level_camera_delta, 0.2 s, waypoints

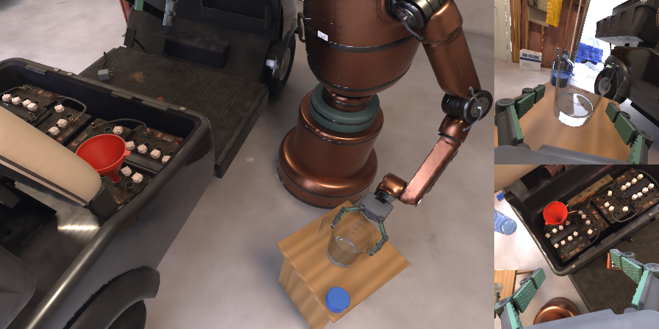R -296 459 968, -29 91 -31, -73 0 68, 138. L 350 955 455, -67 14 -73, -74 0 67, 131. Camera 1091, 0 78 63, 100 0 0

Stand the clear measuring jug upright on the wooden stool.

R500500500 L533493535500500500500
